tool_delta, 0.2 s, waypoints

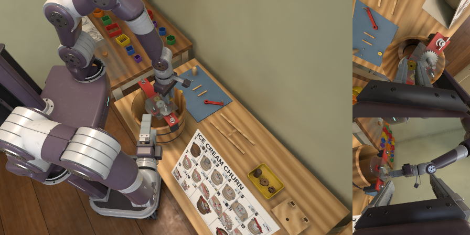R -139 687 383, 3 0 100, 0 -100 0, 94. L -93 810 584, 0 100 0, -58 0 -82, 23. Base. Camera 1078, -6 86 51, 100 8 0

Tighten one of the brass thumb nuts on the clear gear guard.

R500500500 L500500500500500506477 B500500500
